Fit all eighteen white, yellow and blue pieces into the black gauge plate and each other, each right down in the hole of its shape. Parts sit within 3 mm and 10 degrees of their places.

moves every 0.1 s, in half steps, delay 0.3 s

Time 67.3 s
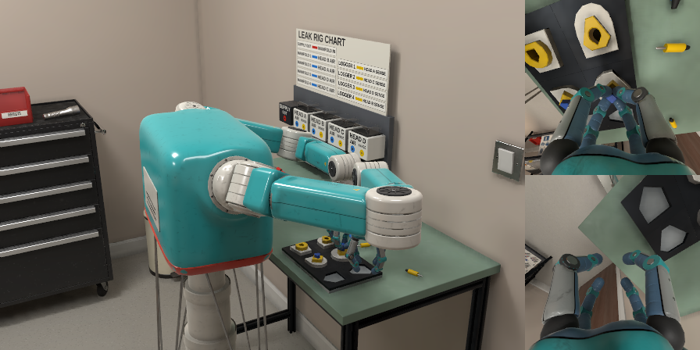C520 R557663539500600500586500550041t500472623i528500623m500527623r473500623e552600467 L550676589500600498555502583011t500511623i511500623m500487624r488500623e521626656

L501476504
L506478518500494500500t500502500
L512486536502488500500
L517492564502480499500i501500500e490508547
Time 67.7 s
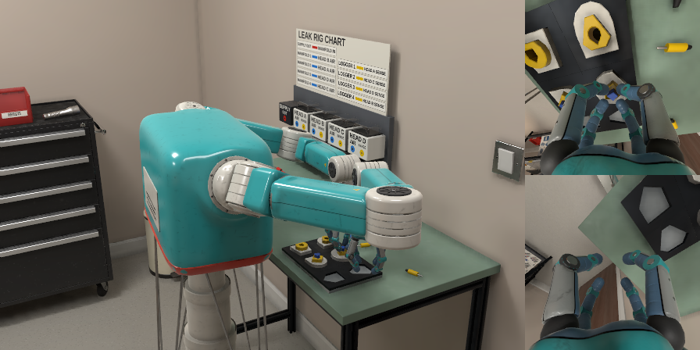C520 R557663539500600500586500550041t500472623i528500623m500527623r473500623e552600467 L550675588500600498555502583025t500519623i518500623m500481623r481500623e522625656

L524496588502476499500
L528498604504474499500
L530498610505472497500
L532498611505472497500
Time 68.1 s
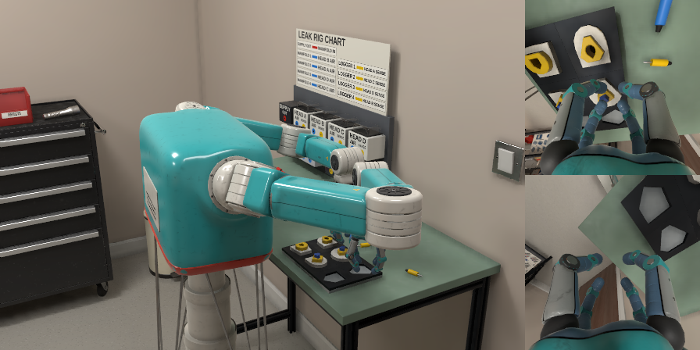C520 R557663539500600500586500550041t500472623i528500623m500527623r473500623e552600467 L554672599501600499545500589027t500520623i520500623m500480623r480500623e520626666

L533498609503472497500
L533498609503472497500
L531498609503472497500
L531498609503472497500
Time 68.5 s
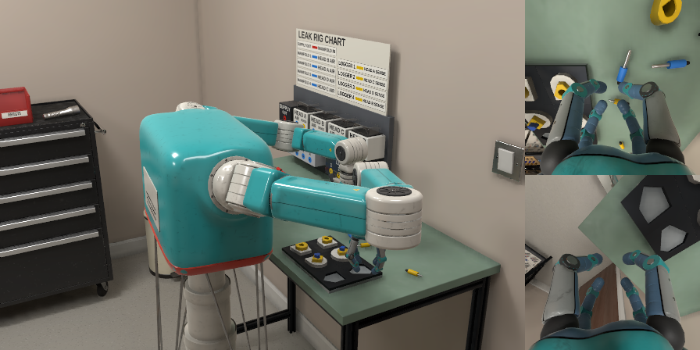C520 R557663539500600500586500550041t500472623i528500623m500527623r473500623e552600467 L561673623502600502526497596027t500520623i520500623m500480623r480500623e515625680

L530496606505474497500
L525494591505476497500
L518494568503480497500
L509500539501488496500
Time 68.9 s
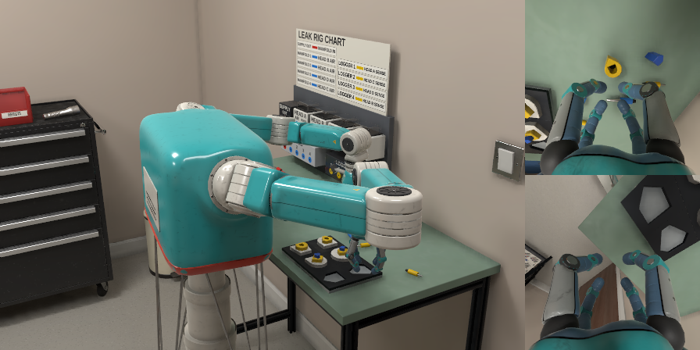C520 R557663539500600500586500550041t500472623i528500623m500527623r473500623e552600467 L569673647504600505505495600027t500520623i520500623m500480623r480500623e510623691

L502508517500494498500
L499508504
L500504500
hold
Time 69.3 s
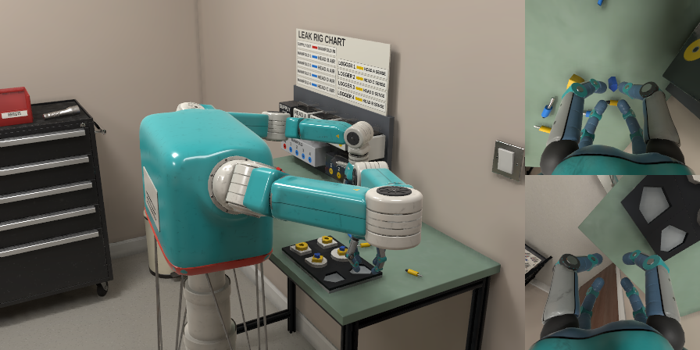C520 R557663539500600500586500550041t500472623i528500623m500527623r473500623e552600467 L572674659505600507493494600027t500520623i520500623m500480623r480500623e508623694

hold
hold
L496508499t500495500i495500500m500505500r505500500
L496518499500498500500
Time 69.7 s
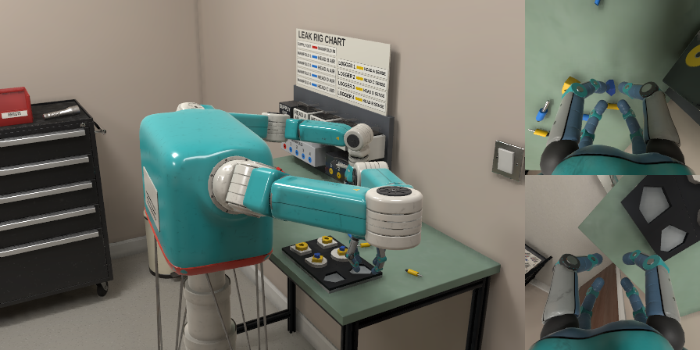C520 R557663539500600500586500550041t500472623i528500623m500527623r473500623e552600467 L572675660505600507492493599027t500520623i520500623m500480623r480500623e508623694

L496518499t500495500i495500500m500505500r506500500
L498510500t500495500i495500500m500506500r506500500
L498504500t500495500i495500500m500505500r506500500
Lt500495500i495500500m500506500r506500500
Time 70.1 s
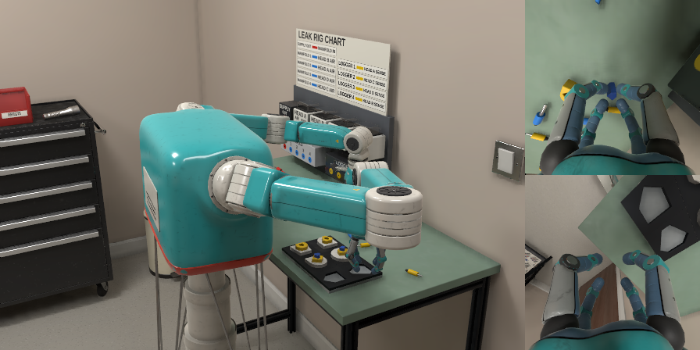C520 R557663539500600500586500550041t500472623i528500623m500527623r473500623e552600467 L572678660505600507491493599019t500516623i516500623m500484623r484500623e508625694

Lt500495500i494500500m500506500r506500500
Lt500500499i494500499m500501499r501500499
L498492500t500498499i498500499m500504498r504500498
L498484500t500492495i490500494m500512493r513500493
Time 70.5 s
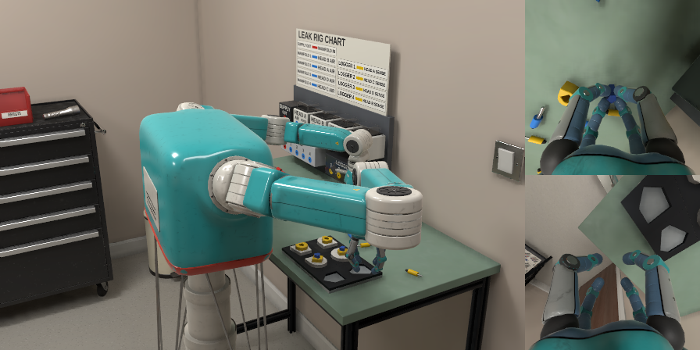C520 R557663539500600500586500550041t500472623i528500623m500527623r473500623e552600467 L572679660505600507491493599011t500512624i511500624m500487624r489500625e508625694

L498464500t500486493i483500489m500520489r521500488
L498448500500504500500r519500489
L492444490500518500500m500518490
L481452475499536504500i485500491
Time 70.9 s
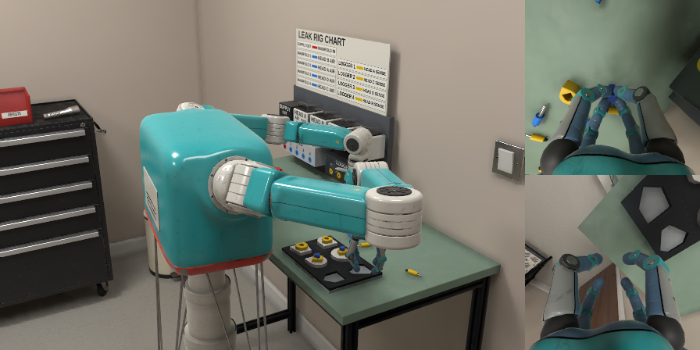C520 R557663539500600500586500550041t500472623i528500623m500527623r473500623e552600467 L572676660504600507491493599009t500511623i510500623m500488624r490500624e508624694

L466470455499562506500
L452486437499582506500
L442496424499592506500
L438496417499596506500
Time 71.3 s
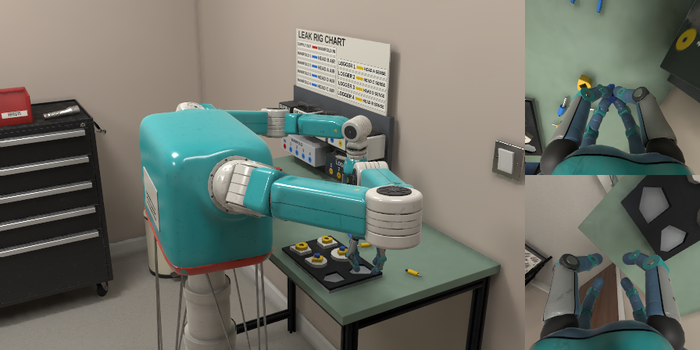C520 R557663539500600500586500550041t500472623i528500623m500527623r473500623e552600467 L568667654504600505519494598009t500511623i510500623m500488624r490500624e508619695

L436496416497598505500
L436496416497598505500
L436496416497598503500
L437496414496596501500
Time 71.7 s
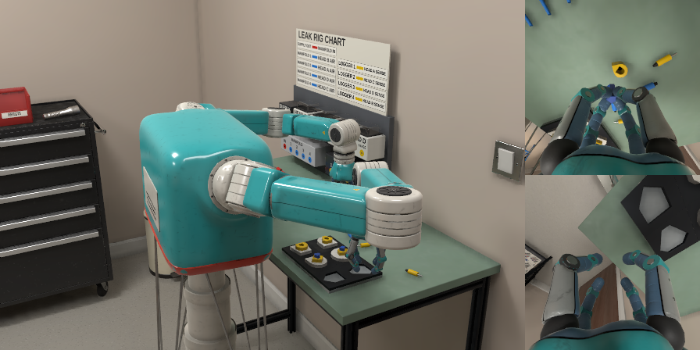C520 R557663539500600500586500550041t500472623i528500623m500527623r473500623e552600467 L555667637502600502579497561009t500511623i510500623m500488624r490500624e509619693

L436496418494596501500
L435496420496598501500
L435496420496598499500
L438494419494596499500t500487492i483500489m499520488r521500487
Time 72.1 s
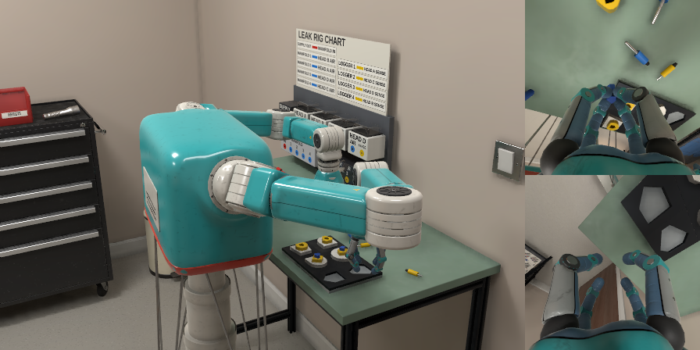C520 R557663539500600500586500550041t500472623i528500623m500527623r473500623e552600467 L541667619501600498600499493009t500511623i510500623m500488624r490500624e513620687

L442496426492592498500t500485491i481500487m499522486r523500485
L450498436495582497500t500487492i483500489m499520488r521500487
L467500459497558497500t500485491i481500488m499522486r523500485
L484504480496532499500t500487493i483500490m499520488r521500487
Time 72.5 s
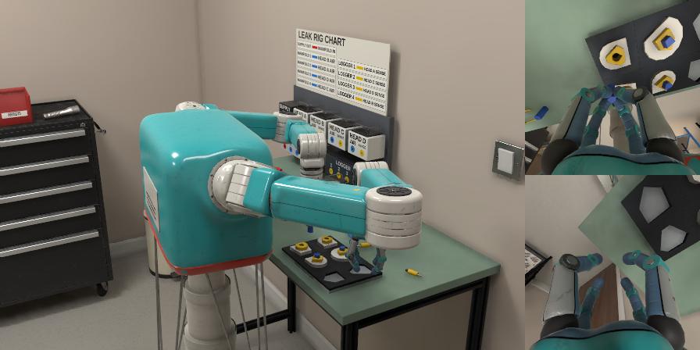C520 R557663539500600500586500550041t500472623i528500623m500527623r473500623e552600467 L527667602499600494570496429009t500510623i509500623m500489623r490500624e518620677

L496508493498514500500t500489494i486500492m499518490r519500489
L498510500m499518490
Lm499518490
L500500502m499518490
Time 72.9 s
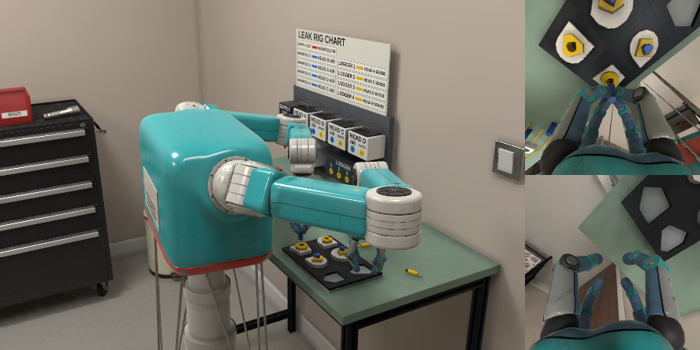C520 R557663539500600500586500550041t500472623i528500623m500527623r473500623e552600467 L523668597498600492546494411009t500511623i509500623m500489623r490500624e519620673

hold
hold
hold
L502500500501500504500m499518490
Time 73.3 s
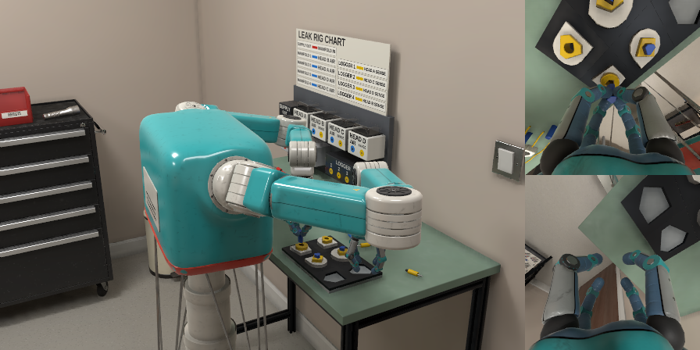C520 R557663539500600500586500550041t500472623i528500623m500527623r473500623e552600467 L523669597498600492546494411009t500511623i509500623m500489624r490500624e519621673

L504504501501500506500m499518490
L502506499m499518490
L500508498m499518490
L500508500m498518490
L500508500m498518490
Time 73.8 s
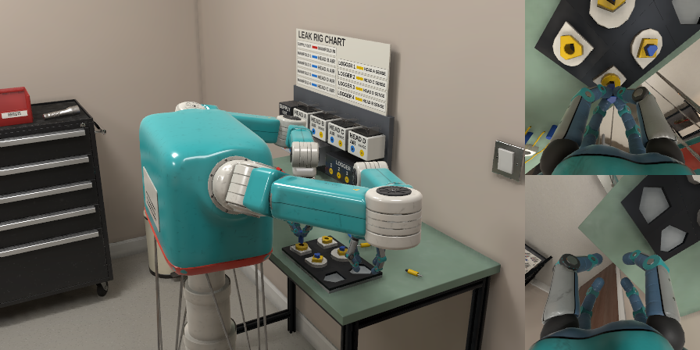C520 R557663539500600500586500550041t500472623i528500623m500527623r473500623e552600467 L524670597495600492546495411009t500511623i509500623m500489624r490500624e519622673

Lm498518490
Lm498518490
Lm498518490
Lm498518490
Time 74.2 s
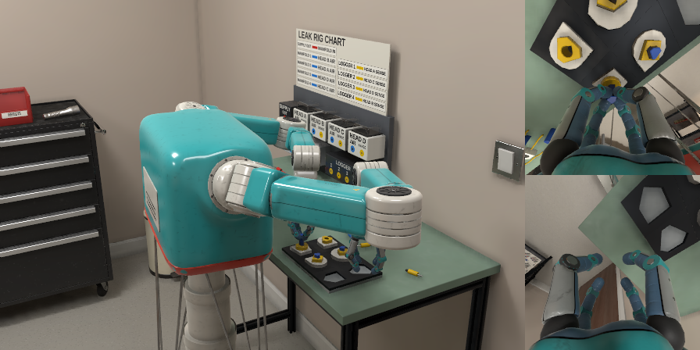C520 R557663539500600500586500550041t500472623i528500623m500527623r473500623e552600467 L524673597495600492546495411009t500511623i509500623m500489624r490500624e519623673

L498498500t500491495i489500494m499514493r515500492
L498506500t500497499i496500498m499505498r505500498
L498516500t500501500i501500500m500499500r499500500
L500514500t500502500i502500500m500498500r498500500
L500508500t500503499i503500499m500497499r497500499
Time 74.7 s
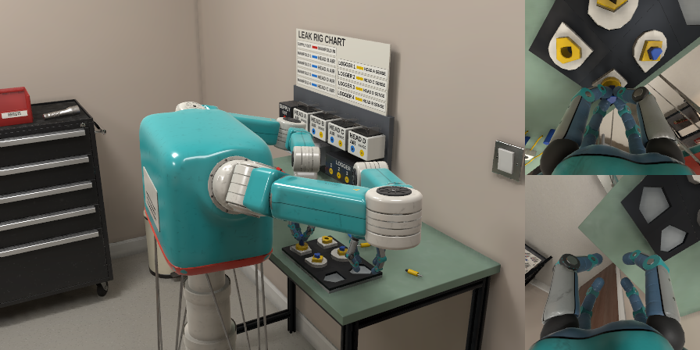C520 R557663539500600500586500550041t500472623i528500623m500527623r473500623e552600467 L524673597495600492546495411010t500511623i510500623m500488624r489500624e519623673

Lt500504499i504500499m500496499r496500499
Lt500505500i506500500m500495500r493500499
L499488498t500503500m500497500r495500500
L499476498502500499500r497500500
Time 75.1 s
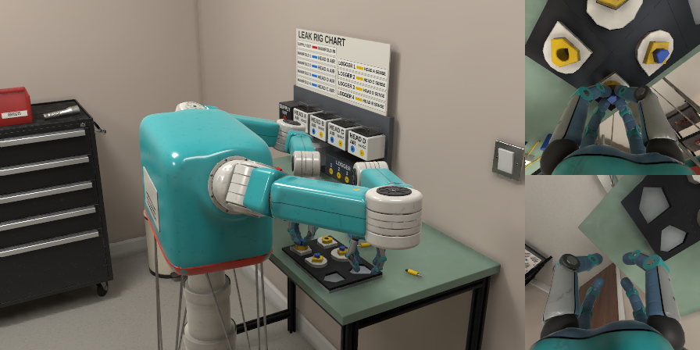C520 R557663539500600500586500550041t500472623i528500623m500527623r473500623e552600467 L524676597495600492546495411016t500514623i512500622m500485623r487500624e518625673

L497454497507500498500e509478488
L496436499509500496500
L498438500510500494500
L500452500508500494500
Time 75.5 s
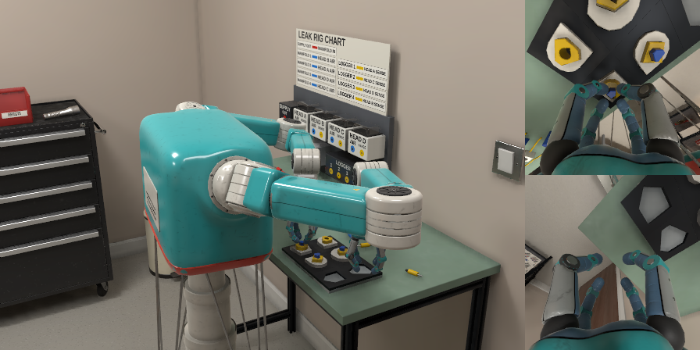C520 R557663539500600500586500550041t500472623i528500623m500527623r473500623e552600467 L524671597496600495546497411021t500517623i517500623m500483623r482500623e519622671

L500472500505500497500
hold
L498496500
hold
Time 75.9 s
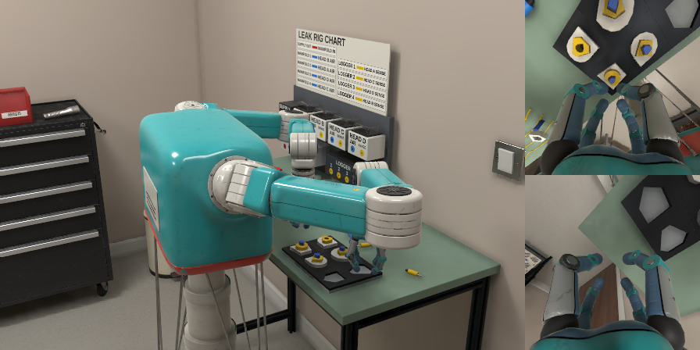C520 R557663539500600500586500550041t500472623i528500623m500527623r473500623e552600467 L524662597500600500546500411021t500517623i517500623m500483623r482500623e521615669

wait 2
B496500504
B485500516
B471499534
R492494498 B459499549
B450500560
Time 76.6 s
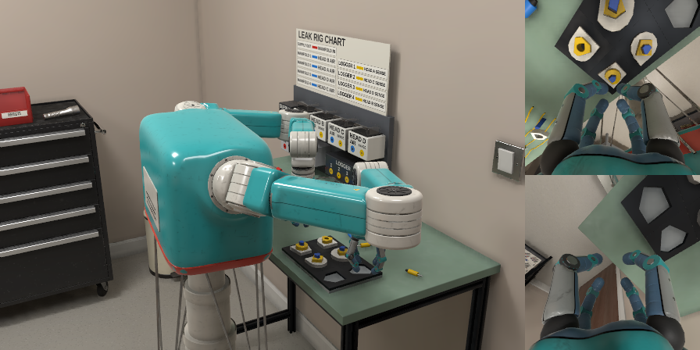C520 R556663539500600499586500551041t500472623i528500623m500527623r473500623e551600468 L523662597500600500547500412021t500517623i517500623m500483623r482500623e517615668

L500498500 B445500569
L500498502 B445501575
B450502573
R500498500 B459503569
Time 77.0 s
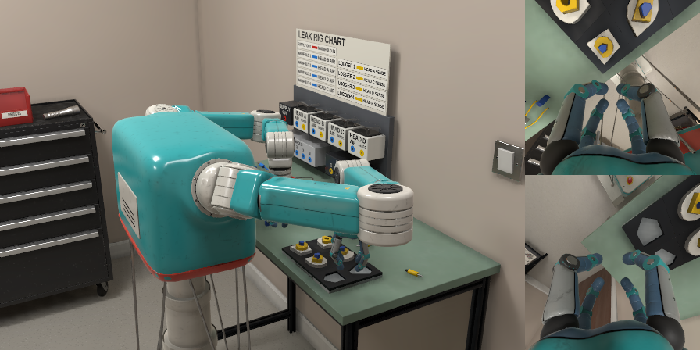C520 R543663542500600500579500561041t500472623i528500623m500527623r473500623e548600471 L503661595500600500557500418021t500517623i517500623m500483623r482500623e487615666

B472504557
B487505540
B497504518
R504498499 L506498499 B499504493
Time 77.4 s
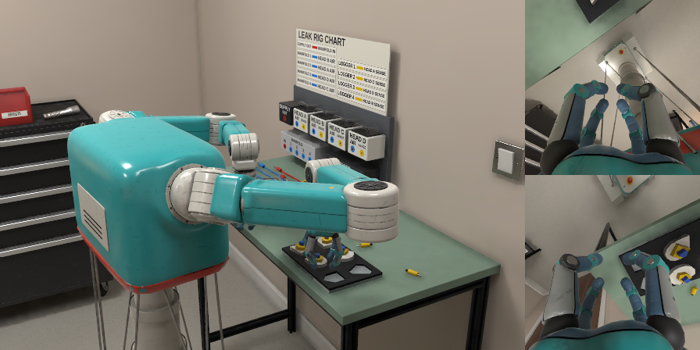C520 R530663545500600500570500571041t500472623i528500623m500527623r473500623e545600477 L483661593500600500568500426021t500517623i517500623m500483623r482500623e460615662

B499504474
R494494492 B500504458
B500503446
R502500500 B500502435
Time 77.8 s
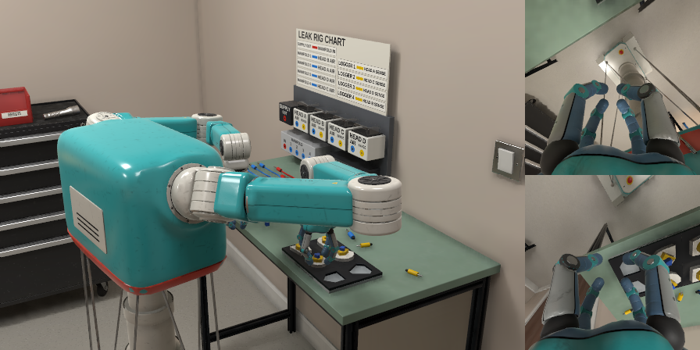C520 R529663548500600499568500573041t500472623i528500623m500527623r473500623e543600476 L481662594500600500570500428021t500517623i517500623m500483623r482500623e459615661

L500498498 B500501427
R497496497 B500498427
B500496426
B500494424
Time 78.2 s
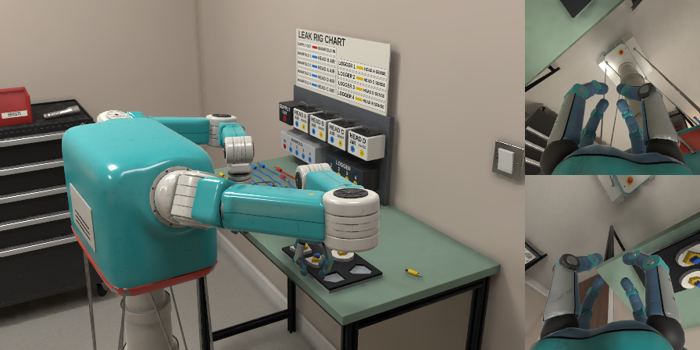C520 R524663531500600500579500561041t500472623i528500623m500527623r473500623e525600457 L484661585500600500557500418021t500517623i517500623m500483623r482500623e475615655

B500492424
B500489429
B500486437
B500484447
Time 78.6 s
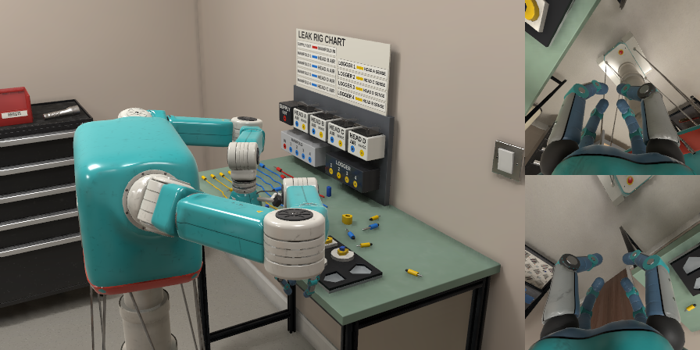C520 R514663512500600500591500542041t500472623i528500623m500527623r473500623e499600439 L487661572500600500538500407021t500517623i517500623m500483623r482500623e493615643

B499482456
B500481465
B502480470
hold
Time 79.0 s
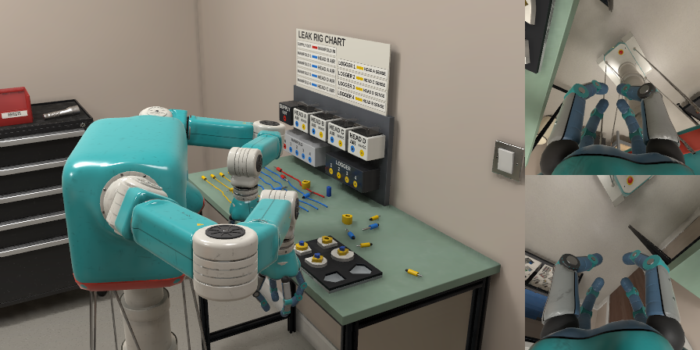C520 R503663498500600500597500525041t500472623i528500623m500527623r473500623e478600430 L487661563500600500521500402021t500517623i517500623m500483623r482500623e504615632

R504498501
hold
hold
hold
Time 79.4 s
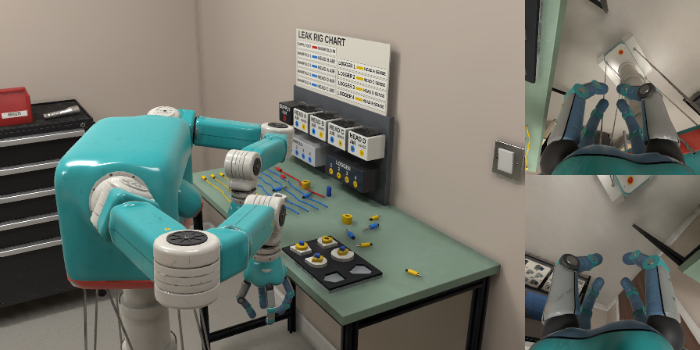C520 R499663493500600500598500519041t500472623i528500623m500527623r473500623e471600428 L487662559500600500515500401021t500517623i517500623m500483623r482500623e508615628

hold
hold
hold
L500498508500502500500t500504500i503500500m500497500r497500500 B500500500
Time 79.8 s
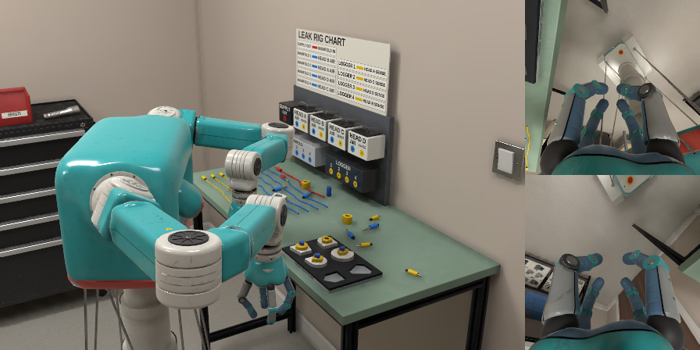C520 R499663494500600500598500519041t500472623i528500623m500527623r473500623e471600428 L487661559500600500515500401021t500517623i517500623m500483623r482500623e508615628

L505500520500504500500t500512500i512500500m500488500r489500500
L509502546500508500500t500520500i520500500m500480500r481500500
L521506573500512500500t500519500i520500500m500480500r480500500
L528506597500514500500
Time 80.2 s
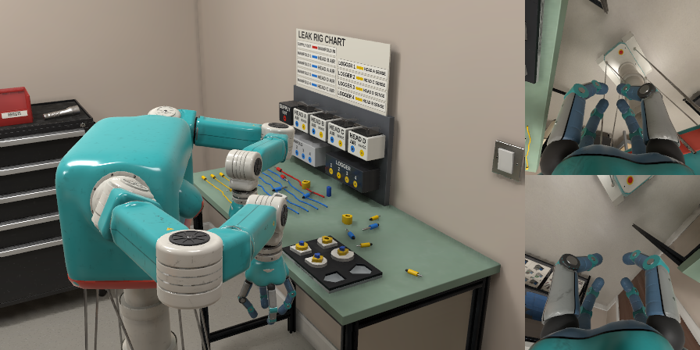C520 R499663493500600500598500519041t500472623i528500623m500527623r473500623e470600428 L487662560500600500513500401024t500519623i519500623m500481623r481500623e508615630

R500498502 L526504611500514500500
L521506616500514500500
L519510616500516500500
L516512617502516500500
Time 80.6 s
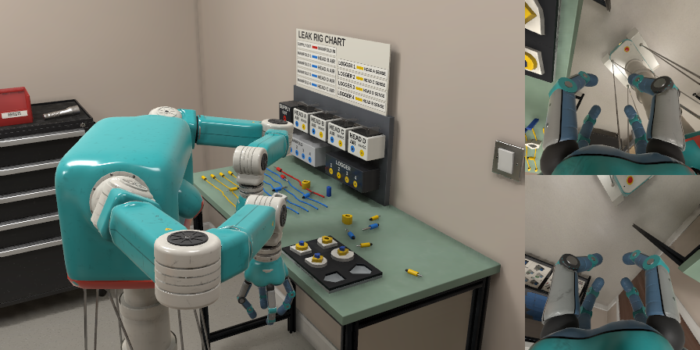C520 R499663494500600500598500519041t500472623i528500623m500527623r473500623e471600428 L492663577500600500504500400064t500539623i538500623m500462623r462500624e506616652

L510510618502516500500
L504508616500516500500
R496496499 L498508615500516500500
L494508616500516498500
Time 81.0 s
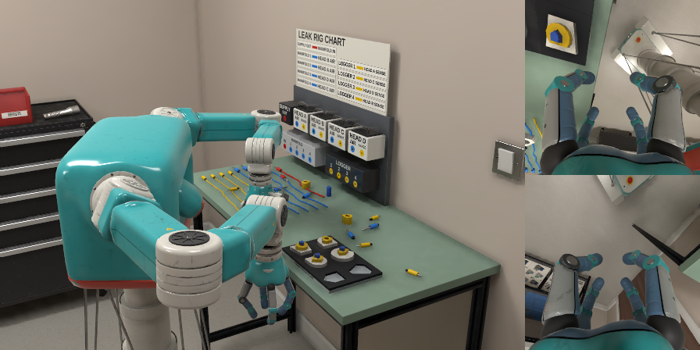C520 R499663494500600500598500519041t500472623i528500623m500527623r473500623e471600428 L497666603500600500493500400067t500540623i540500623m500460623r460500623e495615679

L490508617500516498500
L483510617502516500500
L480510616502516500500
L476510616500516500500
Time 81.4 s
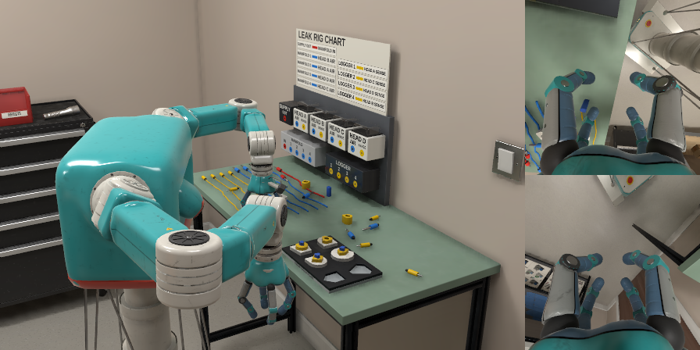C520 R499663494500600500598500519041t500472623i528500623m500527623r473500623e471600428 L497669628500600500481500402067t500540623i540500623m500460623r460500623e473609700

L472508615500516500500
L466508613500516500500
L463508610500514500500
L466510595502514500500
